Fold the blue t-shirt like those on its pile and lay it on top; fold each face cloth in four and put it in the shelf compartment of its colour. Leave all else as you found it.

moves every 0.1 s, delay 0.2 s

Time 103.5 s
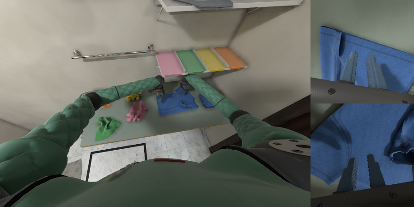C555 R569700420503599486517486402019e629640316 L510698392505596473483528595019e406620334 E491554

L499498498
hold
L499498499
R501496494501500500492
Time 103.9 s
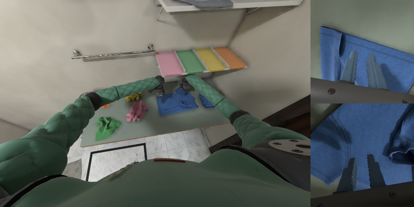C555 R569700420503599486517486402019e629640316 L510698392505596473483528595019e406620334 E491554

R503494485504500500500
R507493474506500501500
R509494465508500501500
R512495460507501501496
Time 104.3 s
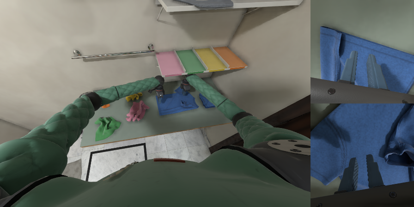C555 R571699414502600491517490402011e635640310 L510698392505596473483528595019e406620334 E491554

R511497458505500501500
R511499458503500501497
R509501458502500501500
R507506461
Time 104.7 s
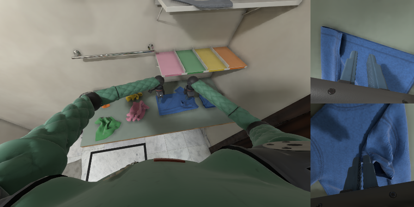C555 R575698398501600499516499401000e648638295 L510698392505596473483528595019e406620334 E491554

R504513468
R502518479
R500519489
R499513496e492510499
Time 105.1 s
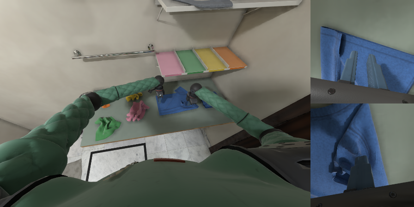C555 R578702386500600500517500401000e654636287 L509698392505596473483528595019e406620335 E491554

R499506498
hold
hold
hold
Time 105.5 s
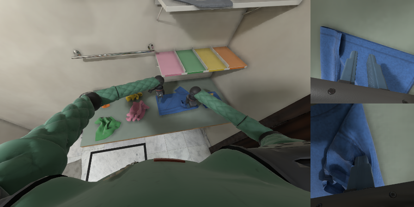C555 R578707384500600500516500401000e654638284 L509698392505596473483528595019e406620334 E491554

hold
hold
R500499501
hold
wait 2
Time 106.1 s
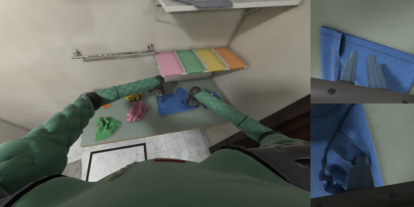C555 R578707384500600500517500401000e654638284 L509698392505596473483528595019e406620334 E491554

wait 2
R497499503
R495501508
R492501512
R491500514
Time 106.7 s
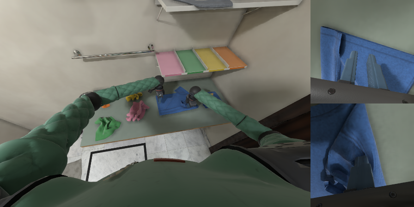C555 R577708386500600500517500401000e653638285 L509698392505596473483528595019e406620335 E491554

R490499516
R491499517
R491499516
R491498517
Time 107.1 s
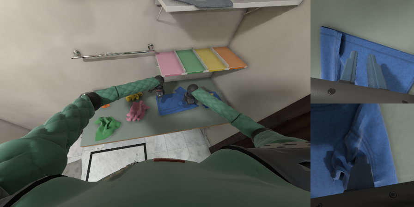C555 R574709393500600499517499401000e647641291 L510698392505596473483528595019e406620334 E491554

R492498517
R491498517
R490498515
R490498516
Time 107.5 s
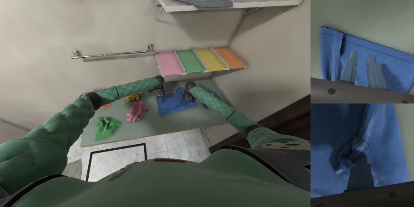C555 R571708400500600499517499401000e643643295 L510698392505596473483528595019e406620334 E491554

R490498516
R490498517
R492498517
R494499516
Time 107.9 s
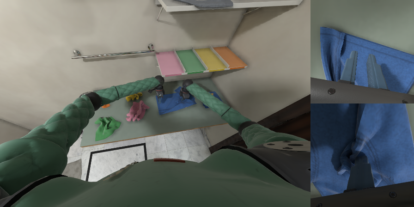C555 R566708408500600499516499401000e636644302 L510698392505596473483528595019e406620334 E491554

R495496516
R496494515
R497490513
R498488510
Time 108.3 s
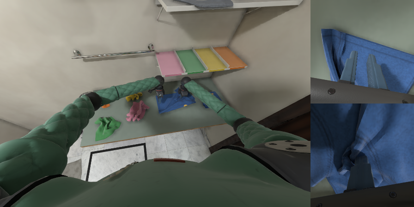C555 R564708414500600499517499401000e633645306 L510698392505596473483528595019e406620334 E491554

R499487508
R499489506
hold
R499496500
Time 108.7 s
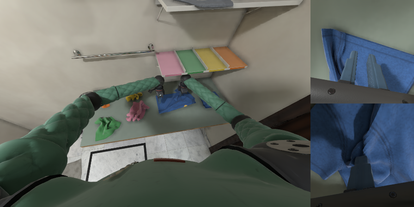C555 R564704418500600500516500401000e631643311 L510698392505596473483528595019e406620334 E491554

hold
hold
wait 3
R507492502500500500540
R515486506
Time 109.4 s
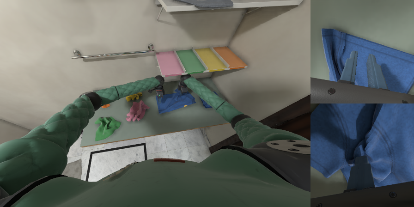C555 R564703419500600500517500401000e631643311 L510698392505596473483528595019e406620334 E491554

R521486509
R521492510
R524495511
R524497510
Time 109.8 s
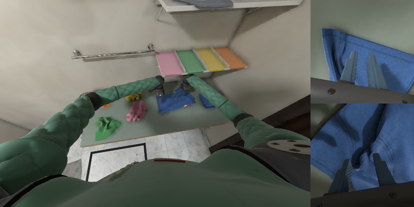C555 R571699422500600500517500401040e634640312 L510698392505596473483528595019e406620334 E491554

R516497506
hold
hold
hold
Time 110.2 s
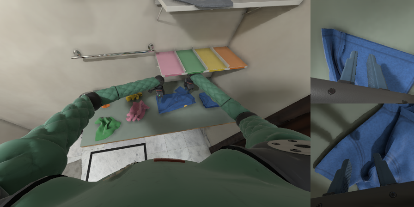C555 R578699425500600499517499401040e635638312 L510698392505596473483528595019e406620334 E491554

hold
R491499498501500499492
R481500498
R474500497
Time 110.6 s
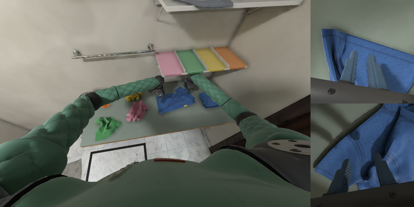C555 R577699425501600500517500401034e635638312 L510698392505596473483528595019e406620334 E491554

R472500497
R473503497
R474507497e476511507
R482513497
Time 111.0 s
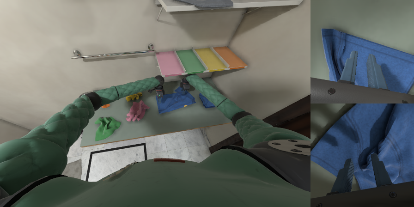C555 R566700424501600500517500401032e630641314 L510698392505596473483528595019e406620334 E491554

R488517498
R495516498
R498512498
hold
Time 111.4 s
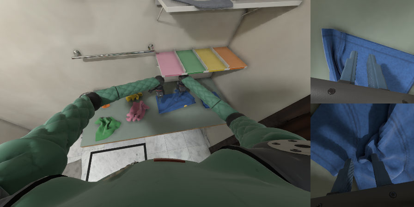C555 R561708424501600500517500401032e625645314 L510698392505596473483528595019e406620334 E491554

R500501499
hold
hold
hold
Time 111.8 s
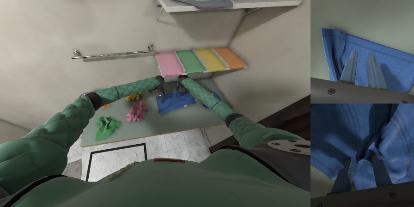C555 R561709424501600500517500401032e624645314 L510698392505596473483528595019e406620334 E491554

R499499499500500500492
hold
hold
R500498499501500500492
hold
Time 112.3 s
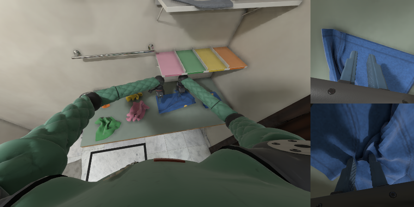C555 R561709424501600500517500401024e624645314 L510698392505596473483528595019e406620334 E491554

R499498499500500500493
hold
R499499499500500500497
hold
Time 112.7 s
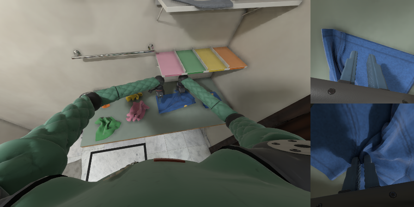C555 R561709424501600500517500401008e624645314 L510698392505596473483528595019e406620334 E491554

R500498499500500500497
hold
hold
R499499499
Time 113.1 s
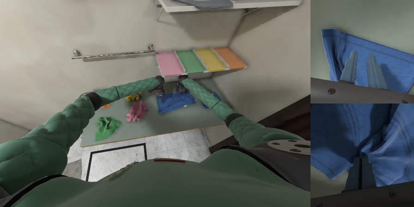C555 R561709424500600500517500401002e624645314 L510698392505596473483528595019e406620334 E491554

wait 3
Re487509500
Re478518495
Re472523492
Re470523492
